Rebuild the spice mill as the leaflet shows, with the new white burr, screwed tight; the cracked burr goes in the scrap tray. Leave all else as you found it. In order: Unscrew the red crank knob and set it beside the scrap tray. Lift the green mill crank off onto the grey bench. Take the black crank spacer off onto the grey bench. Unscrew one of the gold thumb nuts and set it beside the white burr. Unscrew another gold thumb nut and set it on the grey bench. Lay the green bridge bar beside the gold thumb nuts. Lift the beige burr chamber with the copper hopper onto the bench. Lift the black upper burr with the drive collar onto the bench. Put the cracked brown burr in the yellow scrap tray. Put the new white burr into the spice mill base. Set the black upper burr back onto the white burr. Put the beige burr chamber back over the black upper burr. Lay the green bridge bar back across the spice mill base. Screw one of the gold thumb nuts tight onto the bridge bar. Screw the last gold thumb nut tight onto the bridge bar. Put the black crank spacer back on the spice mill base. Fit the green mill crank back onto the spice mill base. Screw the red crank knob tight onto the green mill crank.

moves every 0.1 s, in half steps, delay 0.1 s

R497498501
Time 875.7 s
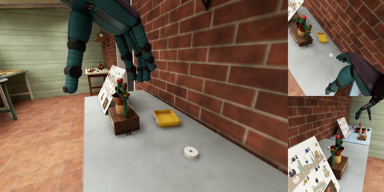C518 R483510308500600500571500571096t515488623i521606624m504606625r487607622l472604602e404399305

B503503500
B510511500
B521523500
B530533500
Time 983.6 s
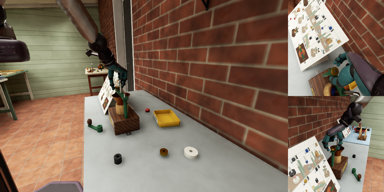C518 R461541424498600500561501579043t515518625i523576625m506576625r490541566l479539560e421417357

R500494492497638497500e501450685
R499496491495634496500e496472668
R496496492494630498500e493488649
R495498494496630499500
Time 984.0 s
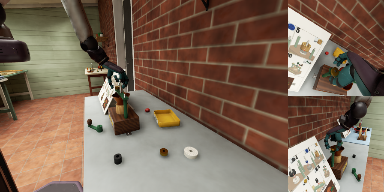C518 R462540424500600502599500512043t515518625i523576625m506576625r490541566l479539560e422407386

R494498498497634501500e502516593
R494500498497638501500
R490500499497638503500
R490500499499638504500
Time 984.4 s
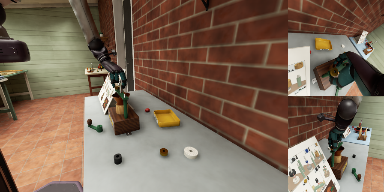C518 R463540423501600501580500440043t515518625i523576625m506576625r490541566l479539560e422409403

R491500501499638504500
R493500502499640502500
R493500502499640502500
R496500501501640503500
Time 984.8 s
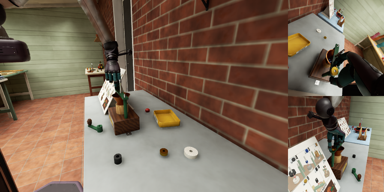C518 R462540423501600500512500401043t515518625i523576625m506576625r490541566l479539560e427417406

R496500501501640503500
R496500501501640503500e534562444
R496500501501640503500e536570404
R498500499501640503500e533580366
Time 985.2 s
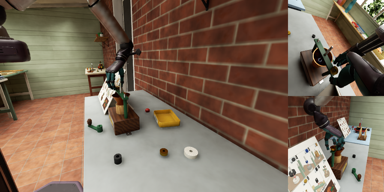C518 R462540423501600500437501422043t515518625i523576625m506576625r490541566l479539560e432427402

R499498497501640503500e523586340
R499498496501640503500e506586328
R499496496502640501500e485584319
R499496497502640501500e468568329
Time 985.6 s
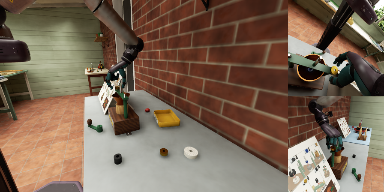C518 R462541423500600500400500491043t515518625i523576625m506576625r490541566l479539560e437440379

R498496499502640501500e451546340
R497496501502640501500e438530351
R497496501503640499500
R497496501503640499500e430486388
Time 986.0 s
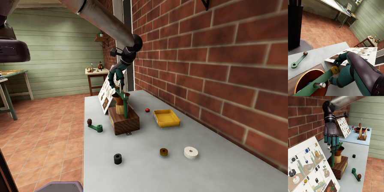C518 R462541423500600499425501566043t515518625i523576625m506576625r490541566l479539560e431449352

R497496501503640499500e436454417
R495496503503640499500
R492496504503640499500
R493498502503634499500
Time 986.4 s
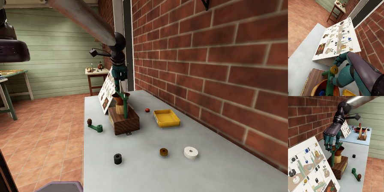C518 R462541423500600499495501600043t515518625i523576625m506576625r490541566l479539560e421443338

R494498500503622499500
R498496499501610496500
R501492496499590496500t500511500i500489500m500490500
R504490495499562496500t500512500i500488500m500488500
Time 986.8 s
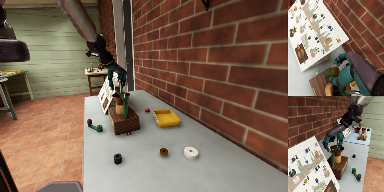C518 R460541424498600500562501578043t515518625i523576625m506576625r490541566l479539560e422415360

R502492492499534496500t500512500i500487500m500488500
Rt500506500i500497500m500495500
Rt500505498i500500499m500500499r500500499l500500499
Rt500512496i499496498m500497497r500500497l500500497
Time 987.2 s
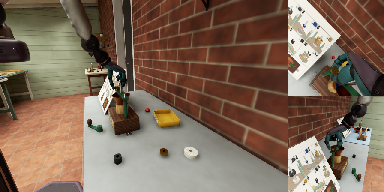C518 R461540423500600501582500558023t515527625i524564626m506566626r490541566l479539560e421407377

Rt501519493i499492497m500493496
Rt501518494r500500497l501500497
R500496500498496499500t500519494i499490497m500491497r500500497l501501498
R497498501500468500500l501501498
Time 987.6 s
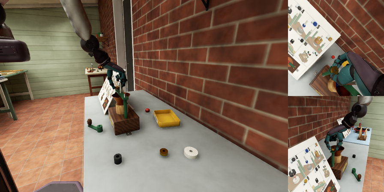C518 R461541423500600500582500558021t516529624i524564625m506566624r490541563l479539557e421407378

R497498503500434500500r499500497l500500498
R496500501500406500500i498492498l500500498
R498498499500392500500r500500497l500500498e476678260
R503496497501384498500
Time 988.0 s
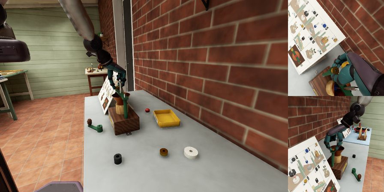C518 R461541424499600500562501579020t513529624i524562624m507565624r490540560l479540554e421414361

R503494497503376499500t505520494i499494498r500501497l500501498e483714365
R503496497503368499500
R502496501502362501500
R499498502502360501500t500519494i499491497m499492497r500501499l500501499
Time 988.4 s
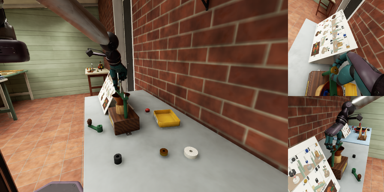C518 R461541423501600499497501600021t517529624i524564625m507565624r490541557l478541552e419447334

R499498504501358503500
R497496503501358503500
R497496503499358502500t498518494r499501499
R497498503499360502500
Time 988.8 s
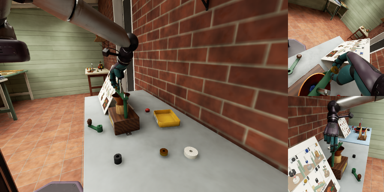C518 R462540423501600500426501567021t517529624i524564625m506565625r490542556l478542551e428458346

R497498503499360502500
R496496505497358501500
R496496505497358501500
R494496505497358501500
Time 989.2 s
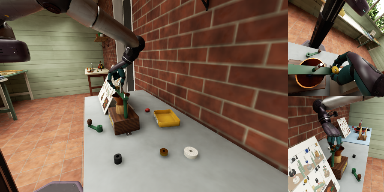C518 R462540423501600501400501494020t516530624i524564625m506566625r489542556l478542551e436458365

R495496503497358501500
R495498503498358499500
R495498503498358499500
R493498502498358499500
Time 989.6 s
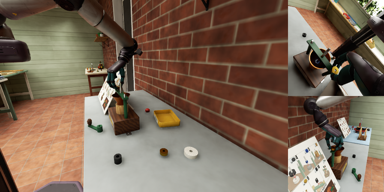C518 R462540423500600501436501424020t516529624i524564625m506565625r489542556l478542551e438453376

R494498500498360499500
R494496500498360499500t498518494r500501500e488444486
R494496500498360499500
R494498498498358499500
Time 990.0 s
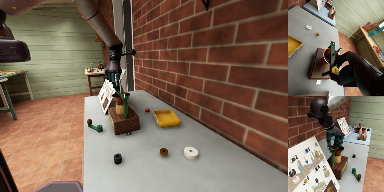C518 R462540424501600501510501401021t516529624i524563625m506565624r489543556l478542551e437443377

R494498498498358499500e473440445
R495498496498358499500
R495498496498360499500e460446420
R495498496498360499500
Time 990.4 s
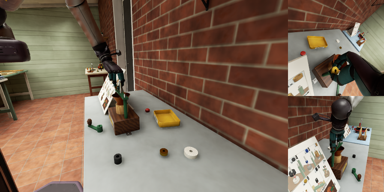C518 R462540424500600500579500439021t514528624i524562624m506565624r490543556l478542551e433434369

R495496496498360499500t501520494i499494498e446452412
R497496497500358500500
R497498497500358500500
R497498495500358500500
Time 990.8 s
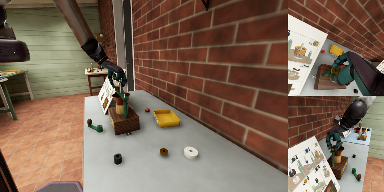C518 R461540424500600500599500514021t515528624i524562624m506565624r490543556l478542551e425426356

R499498496500360500500
R499498496500360500500
R501498498502360501500e511496526
R501498498502358501500
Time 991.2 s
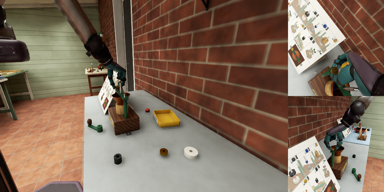C518 R461540424501600499558500581021t515528624i524562624m506564624r490543556l478542551e420419354

R501498498501358503500
R501498498499360502500
R500498500499360502500
R500498500499360502500
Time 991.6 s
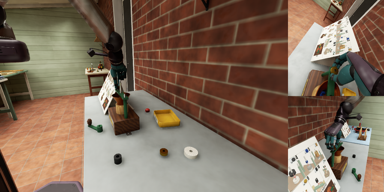C518 R461540423501600500481500598021t516528624i524563624m506564624r490543556l478542551e425422359

R499498502499360502500
R499498502497360501500t498519494i498492498
R499498504498360499500
R497498503497360501500
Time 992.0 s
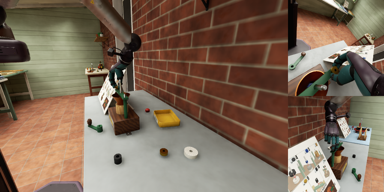C518 R462540423501600501416500555021t516529624i524564625m506565624r490543556l478542551e433431371

R497498503497360501500
R496498505497362501500
R496498505497378501500
R494498505497394501500e501500544
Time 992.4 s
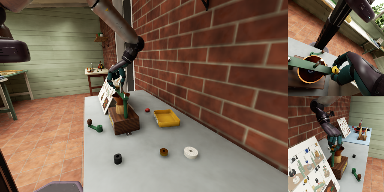C518 R462540423501600501402501478021t515529624i524564625m506565624r490543556l478542551e436434386

R492500504497408501500t498517494e509534484
R493498502499428502500t499508498i499496499m500496499e515562446
R493498502500454500500t499500500i500501500m500501500e513562443
R495498503500476500500t500498500i500503500m500503500e509546465
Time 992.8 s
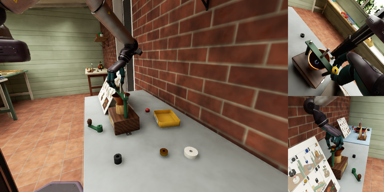C518 R462540423500600500429500430021t515528624i524563625m506565624r490543556l478542551e437438387

Rt500497500i500505500m500505500
Rt499490500i500511500m500511500r500498502l500499502
Rt499489499i500510500m500508500r500499504l500499503
Rt500493500m501505501r500498507l501498506
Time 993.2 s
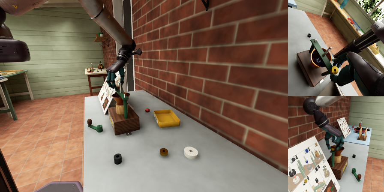C518 R462540423500600500437500422031t515524624i524569625m506571625r490543556l478542551e438443383

Rt500498500i500502500l501499503
R496498499r500500504
Rr500500502l500500502
R496498499500528500500r500500502
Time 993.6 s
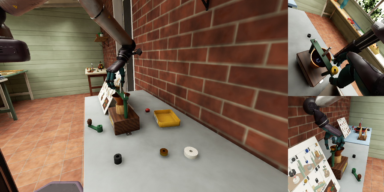C518 R462540423500600500437500422044t515517624i524576625m506576626r490541563l478540556e438443383

R498498499500570500500r500500502
R499500497500610500500r500500502l500500502e499528456
R499500497500630500500r500499501
R499500497500638500500r500499501
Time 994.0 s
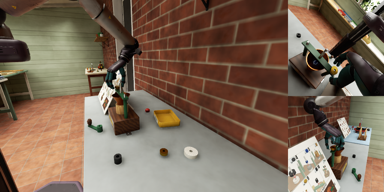C518 R462540423500600500421500438044t515517624i524576625m507576626r490541565l478540558e438445380

R498496499500640500500l501499501e481510406
R497496501502640501500
R496498501502640501500
R498498499503640499500
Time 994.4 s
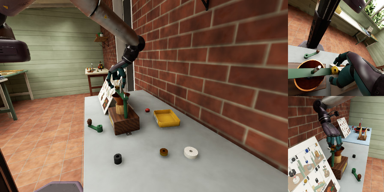C518 R462540423500600499402501521044t515517624i524576625m507576626r490540566l479539560e435447365

R498496499503640499500
R498496499503640499500
R496496501502640501500
R496498501502640501500
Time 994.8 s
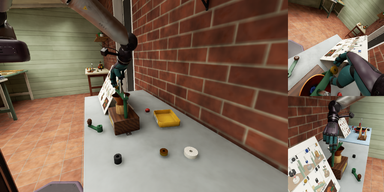C518 R462540423501600499448501585044t515517624i524576625m507576626r490540566l479539560e427441349

R496498501503640499500
R496498501503640499500
R494498500501640498500
R496498501501640498500
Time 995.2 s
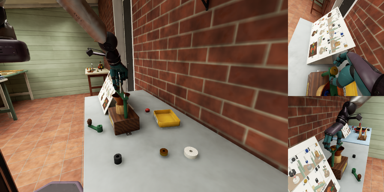C518 R461540424499600500525501597044t515517624i524576625m507576626r490540566l479539560e421427346

R496498499499640497500
R499496496499638497500e506426688
R500494492497636497500
R499496491495636496500e496472668
